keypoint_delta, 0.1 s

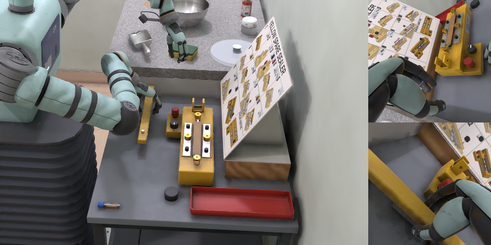R -90 924 1297, 0 100 0, 100 0 -4, 34, tips 13 16 105, 18 63 105, 4 63 105. L 2 781 1406, 0 100 0, -68 0 73, 25, tips 13 -20 104, 18 -58 105, 4 -58 105. Base. Camera 1769, 2 60 80, 100 -4 0

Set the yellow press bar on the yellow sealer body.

R500500500510500500490500500t500506500i500495500m500495500 L500500500503500497497500503t500500500i500500500m500500500 B500500500
